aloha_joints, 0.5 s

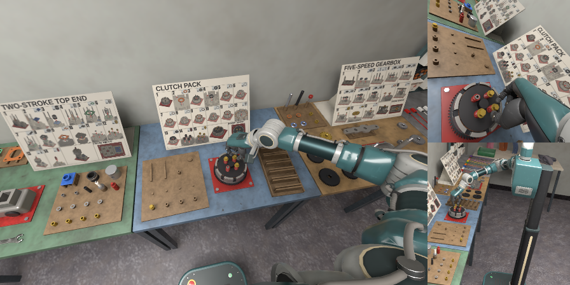R joints 46 60 -71 103 65 -40 -3, 504 -178 903, 0 -2 -100, 71 70 -1, 10, tips 15 29 124, 15 64 126, 7 44 69, -10 41 62, -22 40 56. Torso joints 814. Base. Head -11 53. Camera 126 -19 1527, 59 -11 -80, -19 -98 0
[0.799, 1.046, -1.236, 1.798, 1.137, -0.690, -0.046, 0.10, 0.015, 0.029, 0.124, 0.015, 0.064, 0.126, 0.007, 0.044, 0.069, -0.010, 0.041, 0.062, -0.022, 0.040, 0.056, 0.814, 0.000, 0.000, 0.000, -0.192, 0.924]

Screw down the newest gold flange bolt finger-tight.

[0.922, 0.913, -1.256, 1.478, 1.818, -1.044, -1.252, 0.10, 0.015, 0.030, 0.124, 0.016, 0.063, 0.126, 0.007, 0.044, 0.072, -0.010, 0.041, 0.065, -0.021, 0.040, 0.059, 0.815, 0.000, 0.000, 0.000, -0.193, 0.924]
